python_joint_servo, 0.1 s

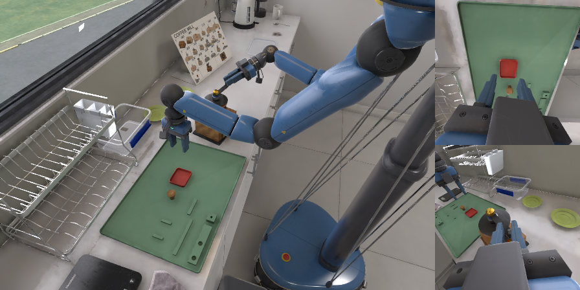R joints 2 10 92 57 -66 -64, 614 -67 1075, 53 75 -40, 82 -58 0, 18. L joints 13 28 80 1 -108 -99, 582 328 1018, 0 -1 -100, -100 -6 0, 45. Torso joints 822. Base. Camera 91 845 1737, 37 -59 -71, -84 -54 1
right.servo_j([0.043, 0.169, 1.614, 0.997, -1.160, -1.111])
right.gripper.move(0.018)
left.servo_j([0.225, 0.483, 1.390, 0.010, -1.878, -1.734])
left.gripper.move(0.045)
torso.move(0.822)
base.move(0.000, 0.000, 0.000)

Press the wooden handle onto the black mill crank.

right.servo_j([0.069, 0.156, 1.643, 1.006, -1.192, -1.103])
right.gripper.move(0.021)
left.servo_j([0.311, 0.469, 1.365, 0.006, -1.831, -1.840])
